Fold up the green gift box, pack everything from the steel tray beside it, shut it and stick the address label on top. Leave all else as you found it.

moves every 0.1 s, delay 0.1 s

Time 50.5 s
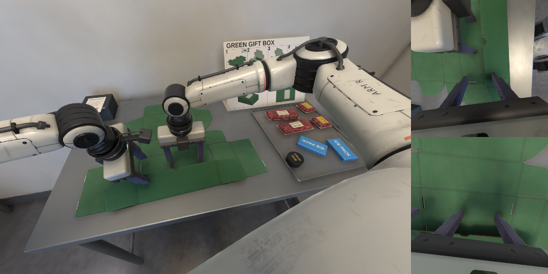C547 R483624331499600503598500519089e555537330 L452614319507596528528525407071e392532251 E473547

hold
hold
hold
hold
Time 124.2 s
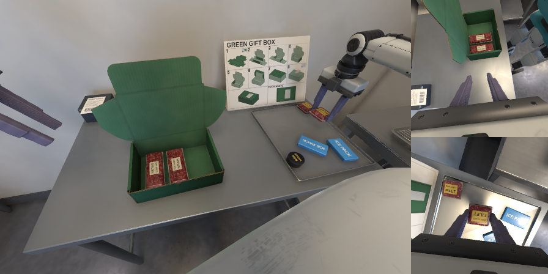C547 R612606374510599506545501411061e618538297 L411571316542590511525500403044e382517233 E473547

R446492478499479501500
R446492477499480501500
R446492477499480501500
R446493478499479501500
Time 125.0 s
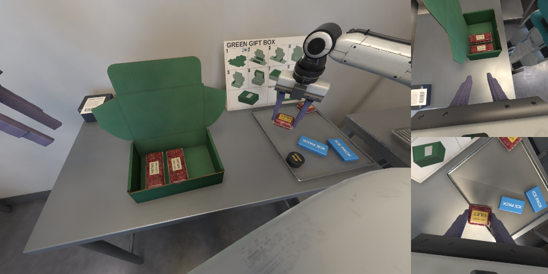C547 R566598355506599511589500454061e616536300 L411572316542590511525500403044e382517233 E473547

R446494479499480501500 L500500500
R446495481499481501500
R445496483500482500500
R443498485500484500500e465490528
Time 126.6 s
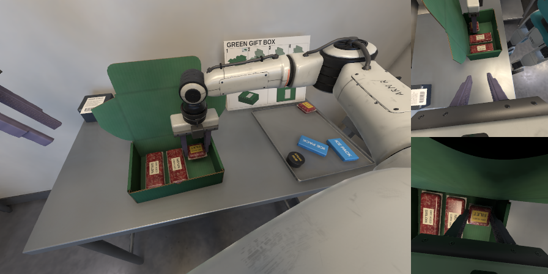C547 R492619338497599510597500525061e566539328 L411571316542590511525500403044e383516233 E473547

hold
hold
hold
R501501501
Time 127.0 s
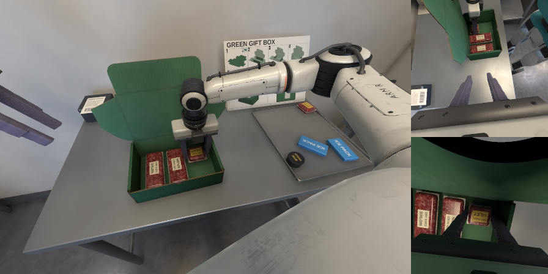C547 R492621338497599511597500525067e566540328 L411571316542590511525500403044e382517233 E473547

hold
hold
R501486501
R501470501
R500456500e503479499
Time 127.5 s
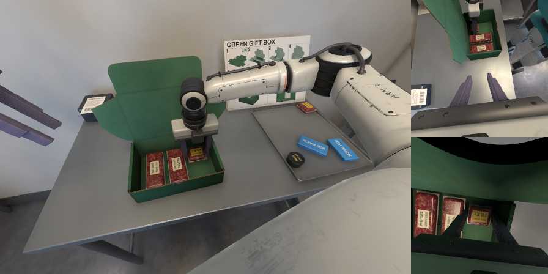C547 R492617338497599511597500524067e567537328 L411571316542590511525500403044e383516233 E473547

R502450500499499500500e504475498
R513453501499497500500
R528462502499495499507
R542479504499493499500
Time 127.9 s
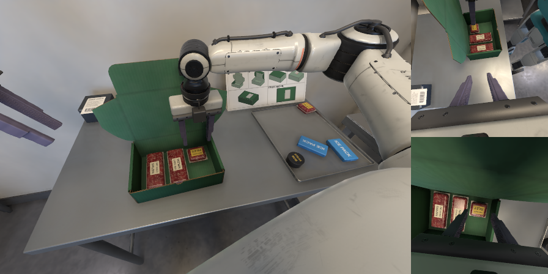C547 R496597338497599510596500527067e574529326 L411572316542590511525500403044e383517233 E473547

R551495506499491499500
R555501507499490499500
R556502506499489499500
R557502507498490498500
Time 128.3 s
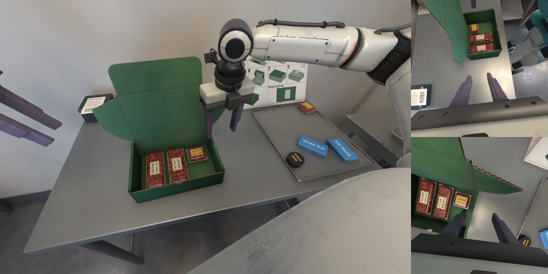C547 R515594340496600509592500539074e591530320 L411572316542590511525500403044e382517233 E473547

R558502507498490498500
R558503507499490499500
R557504506499490499500
R556506505499490498500
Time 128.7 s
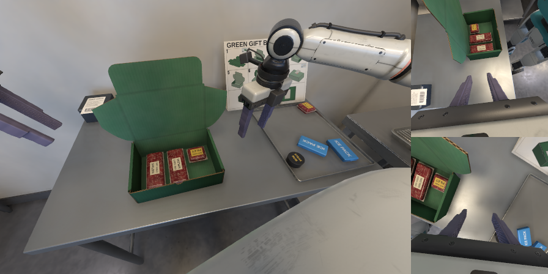C547 R544595344496600506584500555074e613535303 L411572316542590511525500403044e382517233 E473547

R556509504499490498500
R556511504499490498500
R555512504499490498500
R555512505499490499500
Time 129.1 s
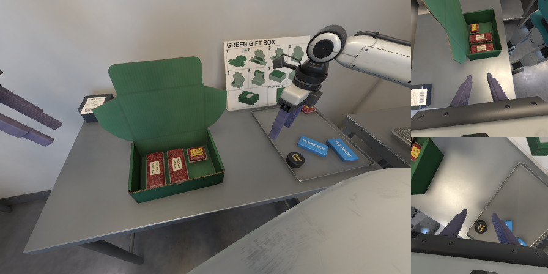C547 R569600346497600504574500567074e623538289 L411572316542590511525500403044e382517233 E473547

R555512506499490499500e512507476 Le500500499
R553512505500490498500
R549512504500491498500
R541510504499493499500
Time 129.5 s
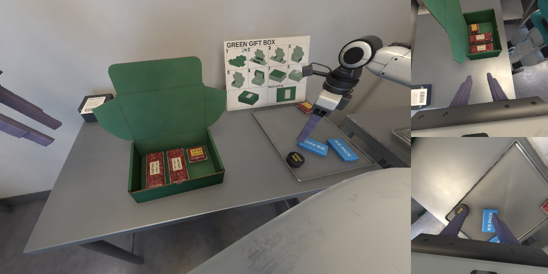C547 R593605348497600502563500577074e628540279 L411572316542590511525500403044e382517233 E473547

R530507504499495499500
R516503503500497499500
hold
hold
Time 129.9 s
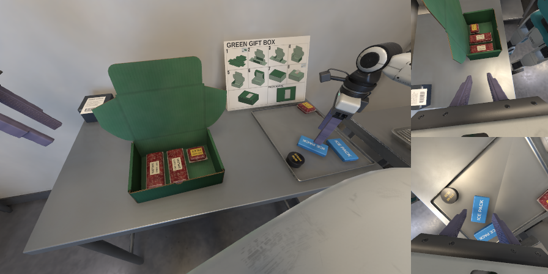C547 R604607349498600501558501581074e628540278 L411572316542590511525500403044e382517233 E473547

hold
hold
hold
R500510500
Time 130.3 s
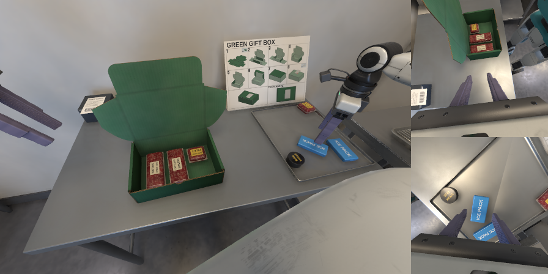C547 R604607349498600501558500581074e628540278 L411572316542590511525500403044e382517233 E473547

R500520500
R502526500
R502527501
R502524500
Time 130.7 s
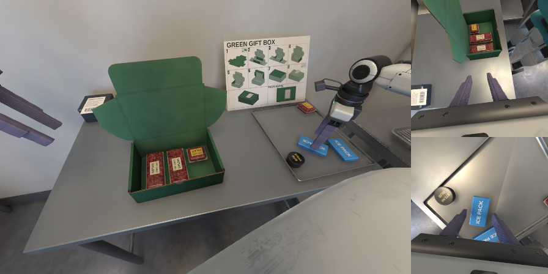C547 R604618349498600501558501581074e628540279 L411572316542590511525500403044e382517233 E473547

R501518500501500500476
R501511499
R500504500
hold
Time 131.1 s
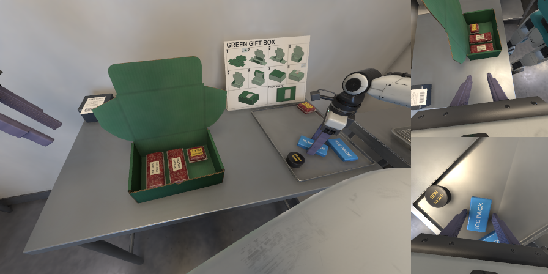C547 R604623349498600501558500581073e628540279 L411572316542590511525500403044e382517233 E473547

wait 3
R500500500500500500493
R500500500500500500504
hold
hold
R501486500
R499472499e500504497
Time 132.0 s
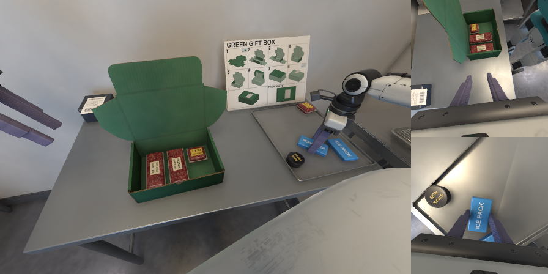C547 R604623349498600501558500581055e628540278 L411572316542590511525500403044e382517233 E473547

R484466496500502500500
R467468493499504500500
R454476492499506500500
R447484491499507500500
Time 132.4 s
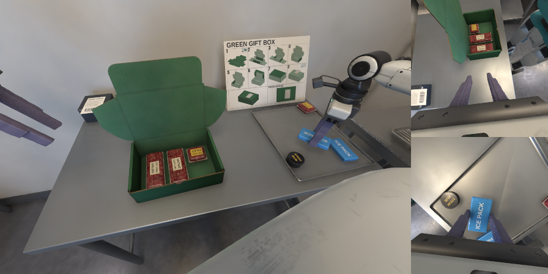C547 R595609347498600502562500579055e628540280 L411571316542590511525500403044e382517233 E473547

R446488489499507500500
R446488489500507501500
R445487488500507501500
R444487487500508501500
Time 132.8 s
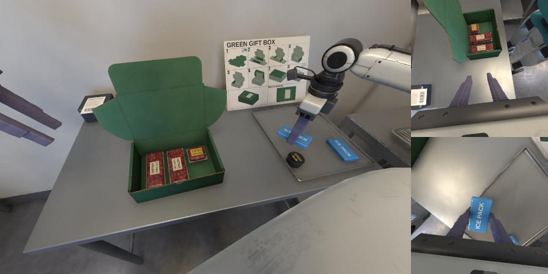C547 R574604343499600502569500572055e624539287 L411572316542590511525500403044e382517233 E473547

R443488488499508500500
R443489490499507500500e471489536
R442492490500507501500e469488535
R442495489500508501500e464488534
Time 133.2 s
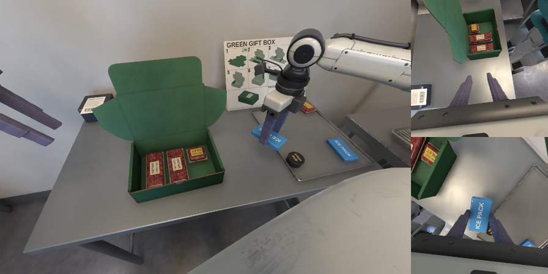C547 R546598338500600502578499563055e610534306 L411571316542590511525500403044e383516233 E473547

R442498488500508501500
R442498490500508501500
R443500489500509501500
R443501488500509501500
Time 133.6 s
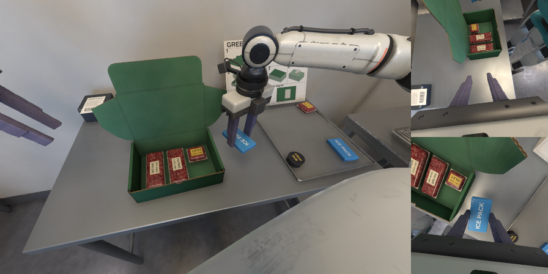C547 R523596333500600502584499554055e596530317 L411571316542590511525500403044e383516233 E473547

R443501488500508501500e447495520
R443500489500508501500e447492515
R443500490500508501500
R442500491500508501500
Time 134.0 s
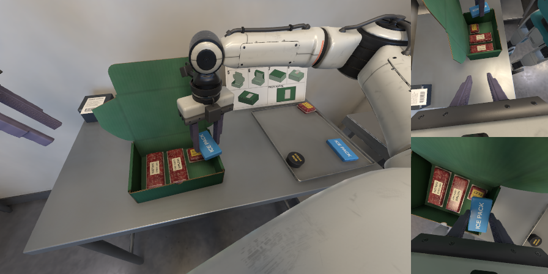C547 R495597327500600502591499541055e565528328 L411572316542590511525500403044e383517233 E473547

R442500491501508501500
R444501490501508501500
R447506490500507501500e449502494
R452514491500506501500e454504491
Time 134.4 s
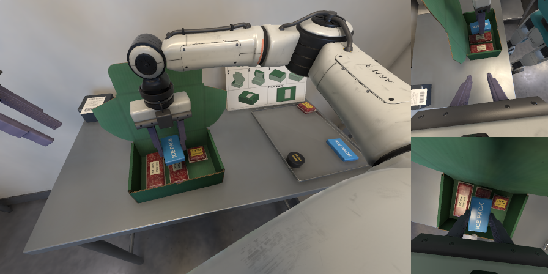C547 R473598323500600502595499531055e546528328 L411572316542590511525500403044e383516233 E473547

R470530495501504501500
R489542499
R499539501
R501528501500500501514
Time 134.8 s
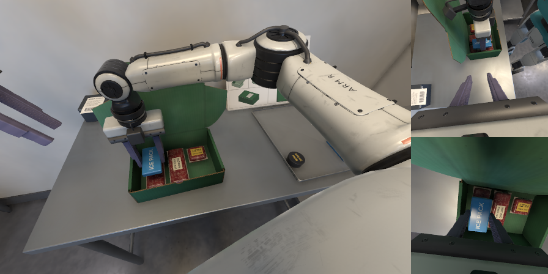C547 R459612321500600502597500525055e532536325 L411571316542590511525500403044e383516233 E473547

R501514500500500500506
hold
R500501501
R500500501
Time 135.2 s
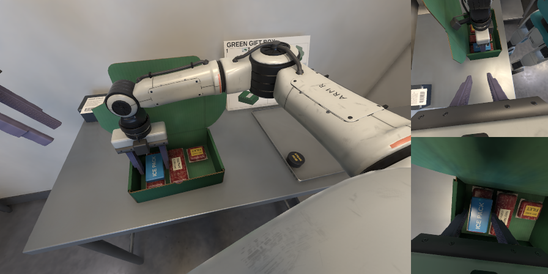C547 R459617321500600502597500525068e532538326 L411571316542590511525500403044e383516233 E473547

hold
hold
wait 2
R500485499
R500469499
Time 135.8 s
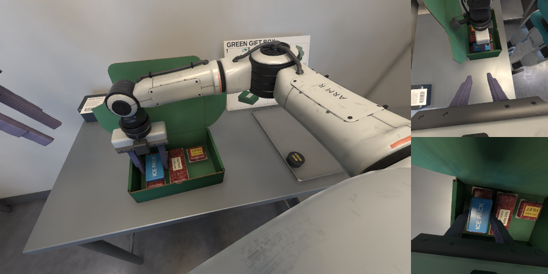C547 R459617321500600502597500525061e532538326 L411571316542590511525500403044e383516233 E473547

R501455500e505476500
R505450501500500500513e508473500
R523462504500501500500e525479504
R543479506e542487507
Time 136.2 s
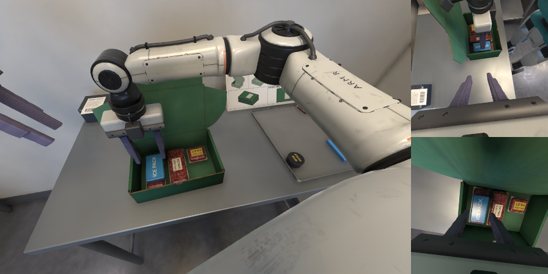C547 R461597321499600502597501525061e538527326 L411572317542590511525500403044e383517233 E473547

R555492508
R558499508499501500500
R558502508
R559503508500501499500
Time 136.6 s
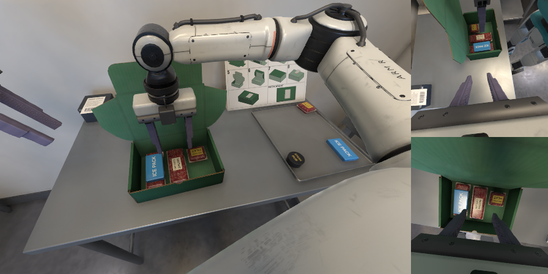C547 R484594324498600502597501524074e563526328 L411571316542590511525500403044e382517233 E473547

R559503508e555503490
R558502507499502499500e555502485
R558503507
R559503508
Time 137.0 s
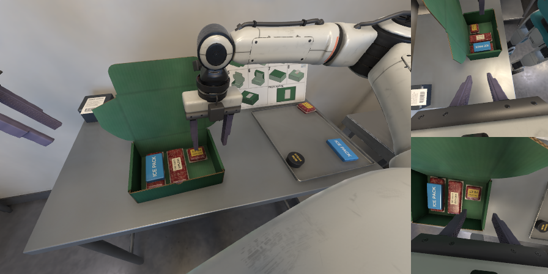C547 R510595328498600502598501522074e588529321 L411572316542590511525500403044e382517233 E473547

R558502508500501499500
R558502507
R559502507500501498500
R559501508
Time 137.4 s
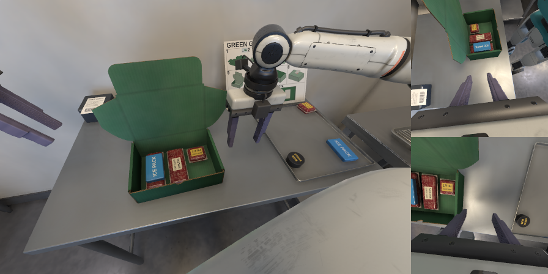C547 R536596331498600502598501521074e610534307 L411572316542590511525500403044e382517233 E473547

R558503508500501499500
R557506509500502499500
R557508510
R557509510500501499500
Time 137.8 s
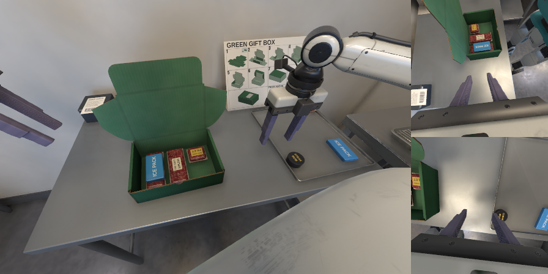C547 R561597335499600502598501519074e623538289 L411572316542590511525500403044e382517233 E473547

R556508509e515510466
R556507508500501499500e511511471
R556507508500502499500
R557509509
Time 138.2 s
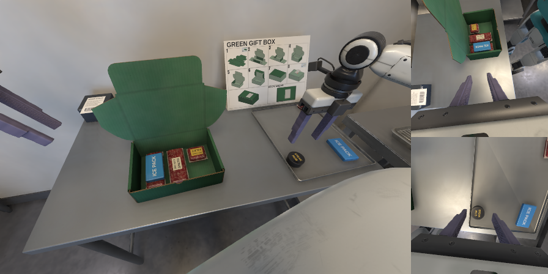C547 R586600338499600502599501517074e629542275 L411571316542590511525500403044e382516233 E473547

R557510508
R556510508501501499500
R555510508e502502491
R553509508500501499500e501502495
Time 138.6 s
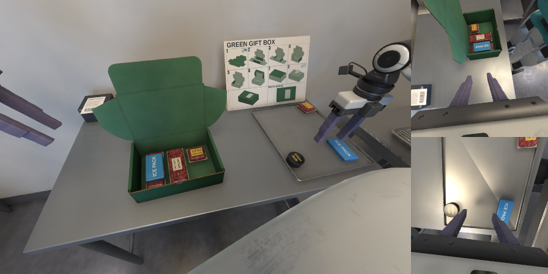C547 R612605342499600502599501516074e631543269 L411571316542590511525500403044e382516233 E473547

R544507506e500502499
R532505504
R517502503501501499500
hold
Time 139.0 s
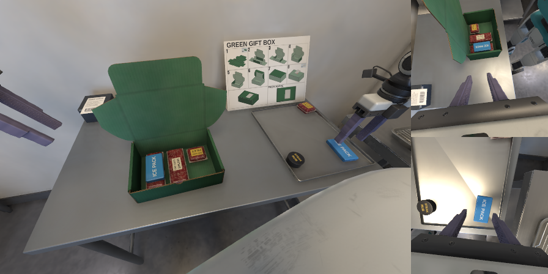C547 R629608344499600502599501515074e631543268 L411572316542590511525500403044e382517233 E473547

hold
hold
R500500500500500500500
hold
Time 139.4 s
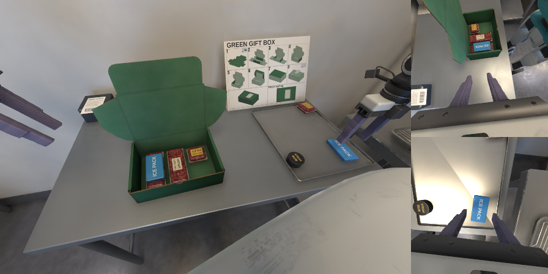C547 R629608344500600502599500514074e631543268 L411572316542590511525500403044e382517233 E473547

R499505500
R499513500
R500521499
R501526500
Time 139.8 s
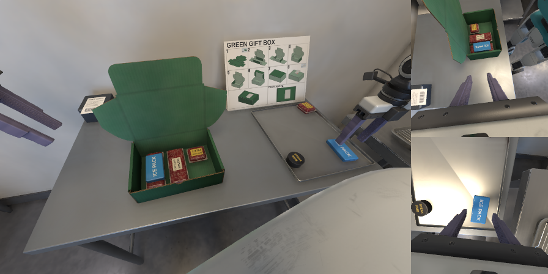C547 R629612344499600502599500514074e631543268 L411572316542590511525500403044e382517233 E473547

R501525500
R501520500
R501513500500501500476
R501506499
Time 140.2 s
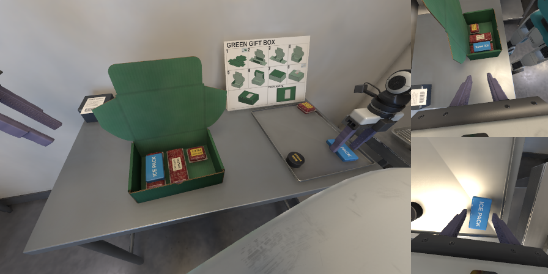C547 R630622344499600502599500514074e631543269 L411572316542590511525500403044e382517233 E473547

R500502499
R500501499
hold
hold
R500501500500500500493
R500501500500500500504
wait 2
R500485499
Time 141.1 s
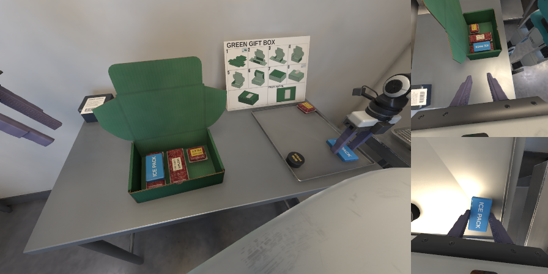C547 R630623344499600502599500513055e631543269 L411572316542590511525500403044e383517233 E473547

R497471498e501504494
R481465497
R464467495500499500500
R452477493
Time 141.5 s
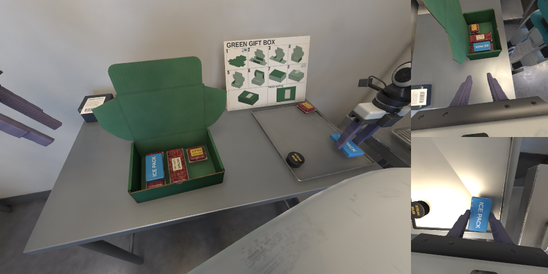C547 R624611342500600503599500513055e631544267 L411572316542590511525500403044e382517233 E473547

R445487493500499501500
R441491493500498501500
R440492493499498501500e496498517
R440492494e494498523
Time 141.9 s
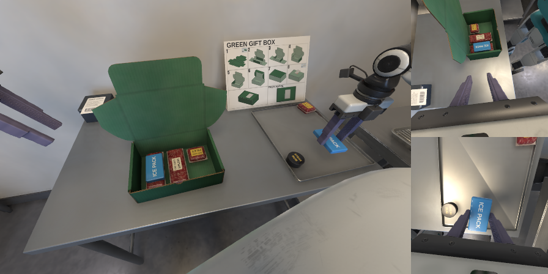C547 R600605339500600503599499516055e630542272 L411572316542590511525500403044e382517233 E473547

R441491494499499501500e491496528
R440491494
R439491494500498501500
R439491492
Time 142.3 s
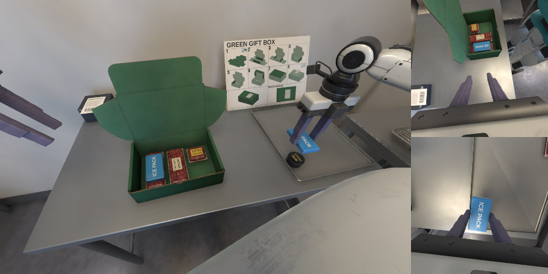C547 R574601337500600502599500517055e625539286 L411571316542590511525500403044e382516233 E473547

R441491491500499501500
R441493492500499501500
R440495494500498501500
R440497494e459486541
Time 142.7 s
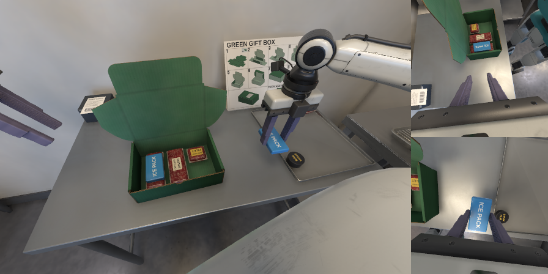C547 R547597333500600503598500519055e612535304 L411571316542590511525500403044e382517233 E473547

R440498495500499501500e455485538
R441499494500499501500
R442502492500498501500
R442501492
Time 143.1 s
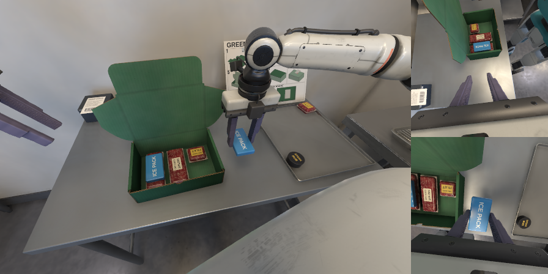C547 R521597330500600502598500521055e591530320 L411571316542590511525500403044e383516233 E473547

R441499492500499501500
R440499492500498501500e443492516
R440500493
R442504495501499501500
